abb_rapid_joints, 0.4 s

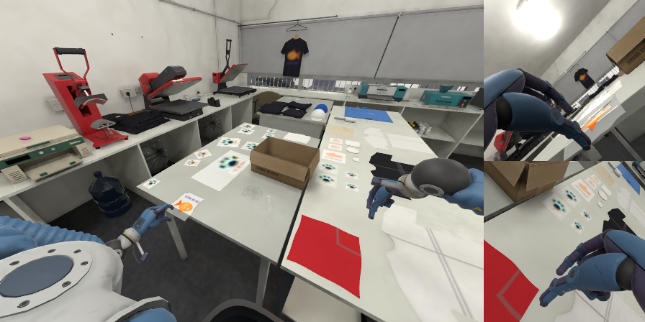R joints 86 53 -84 125 -119 76 -109, 618 -159 203, -9 9 -99, 99 9 -8, 17, tips 17 18 144, 15 67 142, 6 33 80, -9 31 70. L joints 65 108 -128 128 -88 -64 153, 345 589 30, 83 3 -56, -56 -1 -83, 24, tips 16 -13 145, 15 -70 142, 6 -35 80, -9 -32 71. Torso joints 421. Camera 74 46 649, 73 41 -54, 49 -87 0
T_ROB_R: MoveAbsJ [86.0,53.5,-84.5,124.8,-119.3,76.1,-109.2], vmax, fine, tool0;
T_ROB_R: g_MoveTo 16.7;
T_ROB_R: Set_thumb [16.9,18.4,144.5];
T_ROB_R: Set_index [15.1,66.8,142.1];
T_ROB_R: Set_middle [6.3,33.4,80.3];
T_ROB_R: Set_ring [-8.7,31.1,70.4];
T_ROB_L: MoveAbsJ [64.7,108.5,-128.5,128.2,-88.3,-64.2,152.9], vmax, fine, tool0;
T_ROB_L: g_MoveTo 24.4;
T_ROB_L: Set_thumb [16.3,-12.8,144.7];
T_ROB_L: Set_index [15.3,-69.7,142.2];
T_ROB_L: Set_middle [6.2,-34.6,80.3];
T_ROB_L: Set_ring [-8.6,-31.8,70.7];
Set_torso [420.8];

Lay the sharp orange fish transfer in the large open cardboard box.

T_ROB_R: MoveAbsJ [86.1,53.7,-84.4,125.0,-119.2,76.1,-109.1], vmax, fine, tool0;
T_ROB_R: g_MoveTo 18.4;
T_ROB_R: Set_thumb [15.0,15.7,143.9];
T_ROB_R: Set_index [15.0,66.7,142.7];
T_ROB_R: Set_middle [6.6,34.7,80.8];
T_ROB_R: Set_ring [-8.7,31.1,70.5];
T_ROB_L: MoveAbsJ [58.7,91.4,-135.4,115.7,-95.4,-99.3,154.5], vmax, fine, tool0;
T_ROB_L: Set_thumb [15.0,-12.8,144.6];
T_ROB_L: Set_index [15.3,-69.8,142.2];
T_ROB_L: Set_middle [7.0,-34.7,80.4];
Set_torso [419.9];
